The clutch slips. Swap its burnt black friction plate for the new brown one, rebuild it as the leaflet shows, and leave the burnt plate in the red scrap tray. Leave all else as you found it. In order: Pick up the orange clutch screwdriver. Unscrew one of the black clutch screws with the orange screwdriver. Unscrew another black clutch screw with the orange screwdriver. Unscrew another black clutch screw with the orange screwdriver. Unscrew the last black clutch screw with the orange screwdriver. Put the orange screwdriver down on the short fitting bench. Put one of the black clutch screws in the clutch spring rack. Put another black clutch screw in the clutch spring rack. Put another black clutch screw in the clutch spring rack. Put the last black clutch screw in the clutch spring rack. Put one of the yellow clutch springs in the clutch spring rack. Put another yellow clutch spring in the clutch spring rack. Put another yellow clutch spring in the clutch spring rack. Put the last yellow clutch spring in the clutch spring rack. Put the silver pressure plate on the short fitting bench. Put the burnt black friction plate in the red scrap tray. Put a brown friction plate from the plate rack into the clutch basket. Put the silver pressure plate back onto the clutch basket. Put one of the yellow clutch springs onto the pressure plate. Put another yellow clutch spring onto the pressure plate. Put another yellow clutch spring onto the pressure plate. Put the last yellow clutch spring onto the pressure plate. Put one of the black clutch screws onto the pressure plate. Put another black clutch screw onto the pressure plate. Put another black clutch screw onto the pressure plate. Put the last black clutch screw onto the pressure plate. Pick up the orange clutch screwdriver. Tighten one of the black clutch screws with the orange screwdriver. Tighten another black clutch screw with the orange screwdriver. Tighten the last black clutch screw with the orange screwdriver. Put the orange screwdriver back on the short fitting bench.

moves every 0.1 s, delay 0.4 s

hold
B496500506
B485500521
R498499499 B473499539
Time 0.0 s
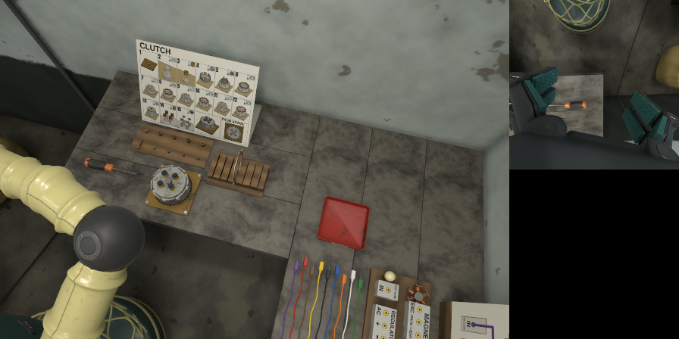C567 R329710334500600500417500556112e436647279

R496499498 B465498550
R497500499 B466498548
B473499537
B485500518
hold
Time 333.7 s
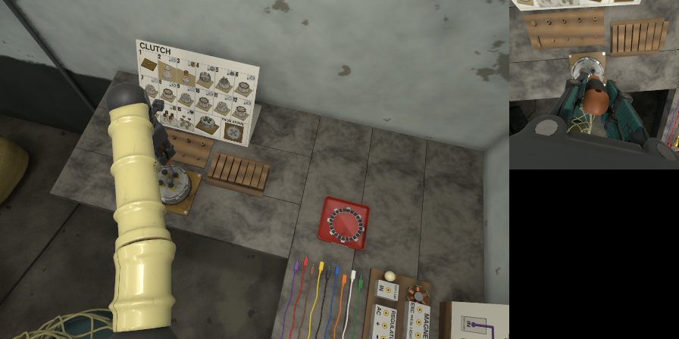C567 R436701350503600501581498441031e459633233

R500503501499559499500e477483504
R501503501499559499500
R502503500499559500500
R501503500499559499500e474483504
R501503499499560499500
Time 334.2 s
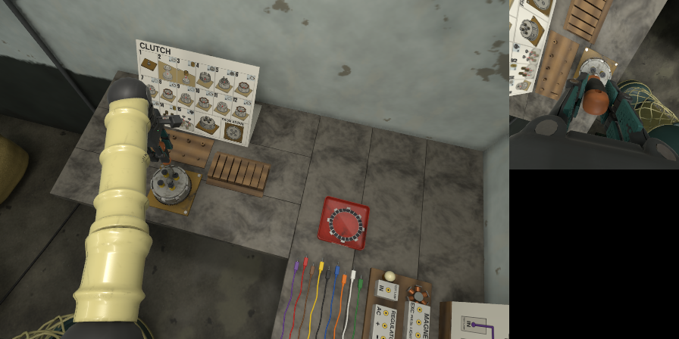C567 R435701351501600497478498403031e447623235

R501503499499559500500
R502503499499560500500
R501503499499559500500e466485506
R501503499499559500500
R500503498499559500500
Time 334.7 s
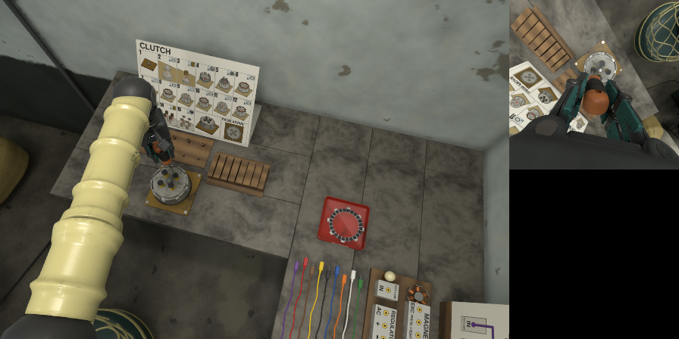C567 R436701351498600497403497475031e435614236

R500503498499560500500e459487508
R499503498499560499500
R499503499499559500500
R499503498499560500500e454494514
R499502498499558499500
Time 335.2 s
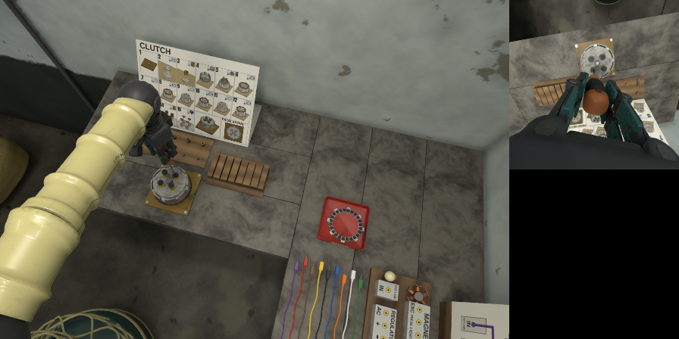C567 R437701351496600501432496574031e417606238

R499499498499540499500
R499494499
R500494500499485499500
R500496501500458500500
R500499501500445500500e546503486
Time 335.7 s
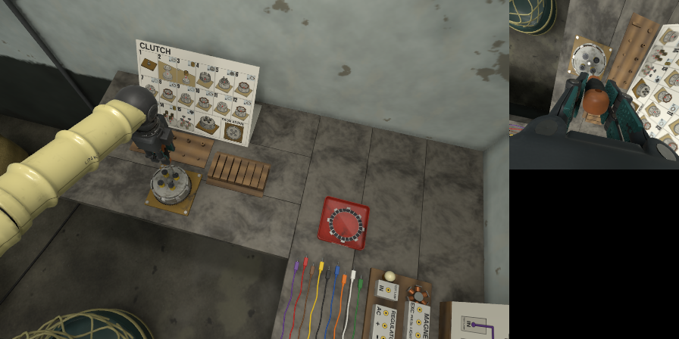C567 R437701350498600505533497594031e393602244

R501500501500443500500
R499499501500442501500
R499498501500442501500
R499499501500442500500e541513493
R499500501500442500500
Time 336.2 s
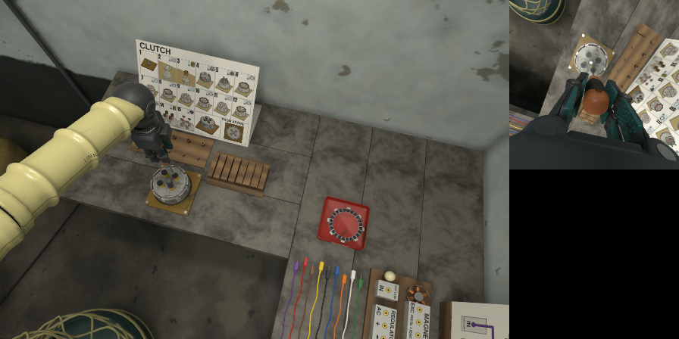C567 R436699350498600503508498600031e400602241

R499500501500442500500
R498500500500443501500
R498500500500443501500e532518497
R498500500500443500500
R499500500500442500500
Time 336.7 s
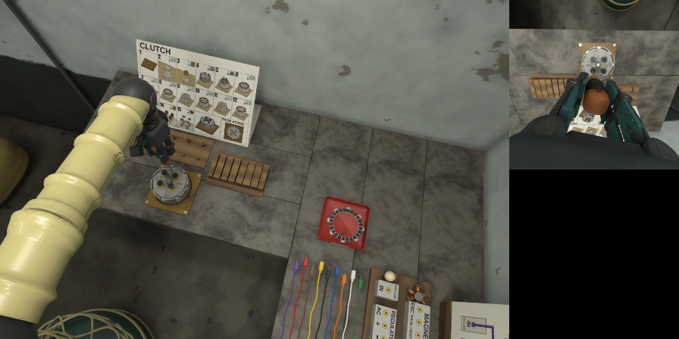C567 R436699351497600499410498543031e423608237

R497500499500442500500e527518498
R498500499500442500500
R499500500500442500500
R499500500500442500500e523519498
R499500499500443500500
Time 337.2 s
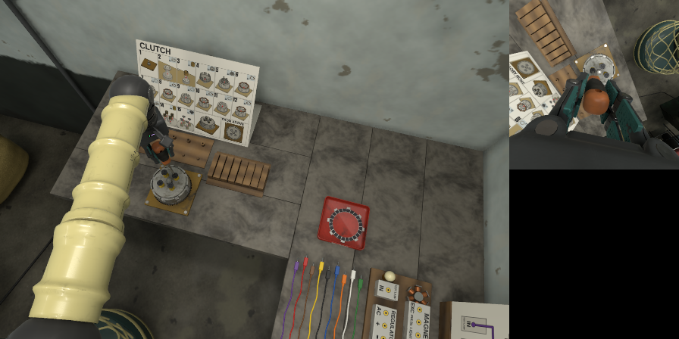C567 R436699351499600496414498450031e439617235

R500500498500444501500
R500500499500444501500e521520497
R499500499500444500500
R500500499500445500500e518519498
R500502500500459500500
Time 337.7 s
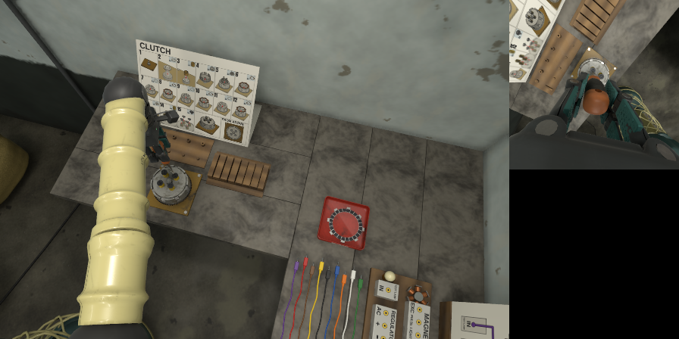C567 R435699350504600498516498401031e451627233

R502507501500481500500
R501507501
R500504500
hold
hold
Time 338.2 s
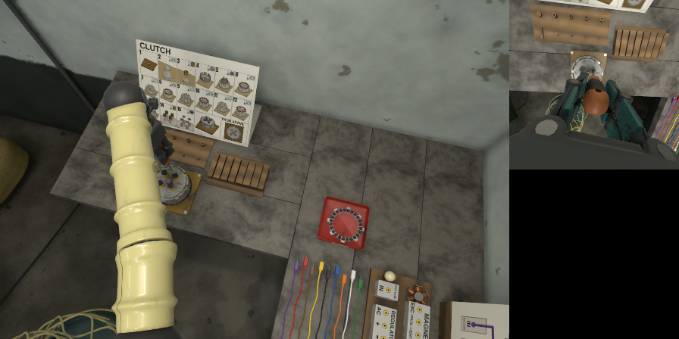C567 R435700350503600502590498457031e461636232

R500503501499523500500e494494503
R500503501499547500500
R499503501499555500500e482483505
R498503501499556499500
R499503501499557499500e480483505
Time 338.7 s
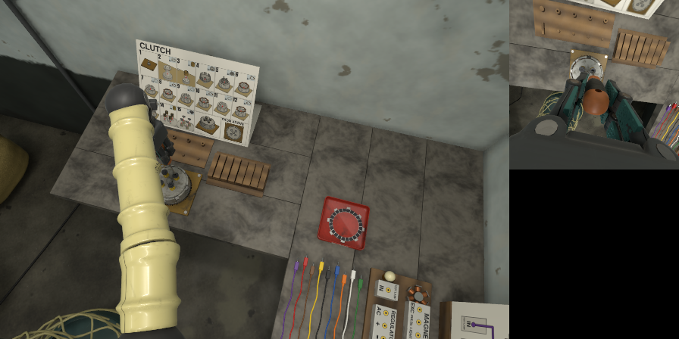C567 R436701350503600502592498461031e462637232

R499503501499559500500
R500503501499559500500
R501503501499560500500e477482504
R501503501499559499500
R501503501499559499500e475483505
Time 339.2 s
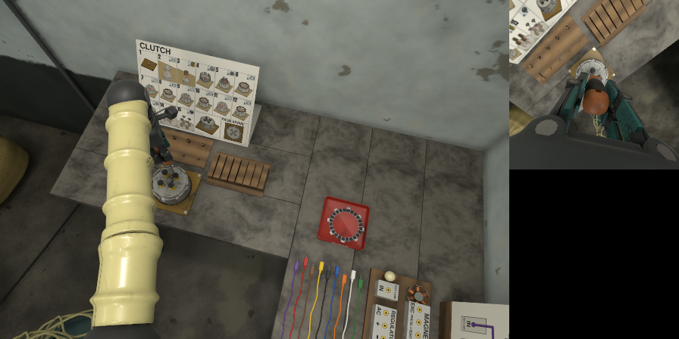C567 R435701351503600499531498405031e453628234

R501503500499559499500
R501503500499559499500
R501503499499560500500e470483504
R501503499499559500500
R502503498499559500500e468484505
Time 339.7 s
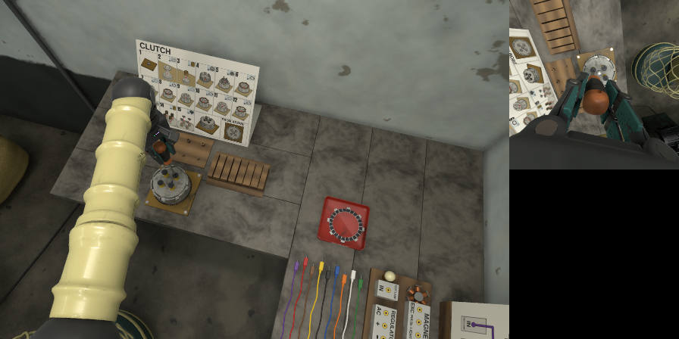C567 R436701351499600497423497437031e441619236

R501503498499560500500
R500503498499560499500
R499503498498559499500e459487509
R500503499498560500500
R500503498499560500500
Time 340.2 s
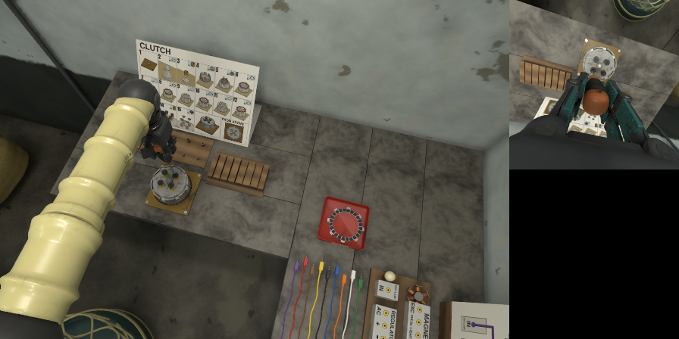C567 R437701351496600499408496538031e426610237

R499503498499559499500
R498503498499557499500e452496515
R499499499498540499500
R499495499
R500494500500485500500
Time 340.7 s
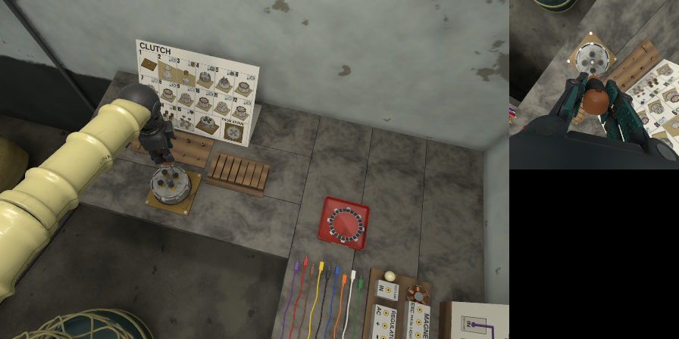C567 R437701350496600503492497600031e405603241

R499495501500458500500
R499498501500445500500
R500500502500443500500e546507488
R500499501500442500500
R500498501500443501500
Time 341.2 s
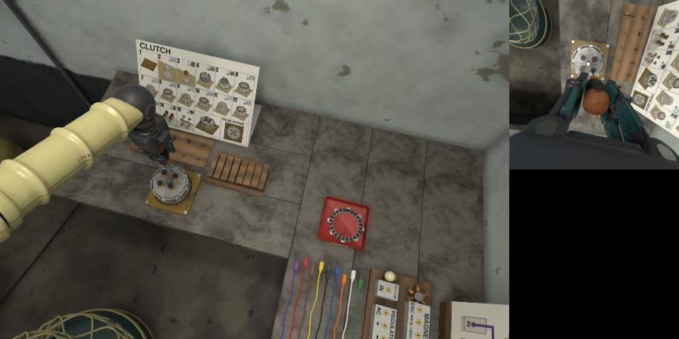C567 R436700350498600503537498593031e393601244

R499499501500442501500
R499501501500442500500e539515494
R499500500500443500500
R499499500500442501500
R498499501500442501500
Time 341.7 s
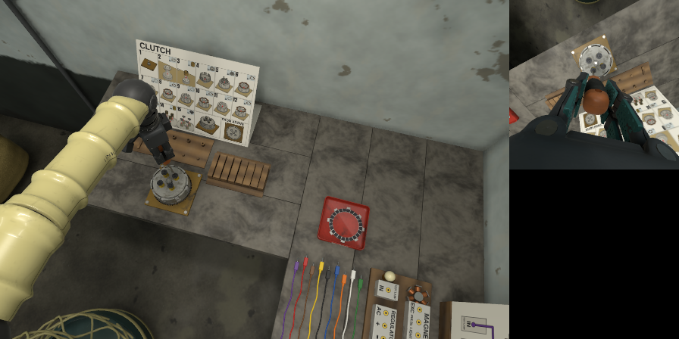C567 R436699350497600500445498584031e416605238

R498501500500442500500e529518498
R498500500500442500500
R499500500500442501500
R498500499500442501500e525519497
R498500499500442500500
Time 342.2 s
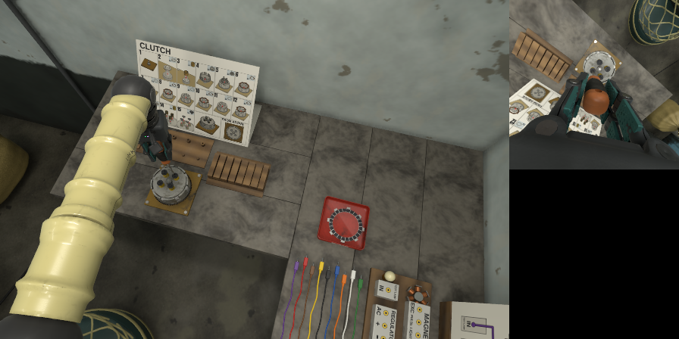C567 R436699351498600496402498480031e434614236

R499500499500442500500
R498499499500442500500e522518497
R499500499500444500500
R500500499500444500500
R499500499500445501500e520520497
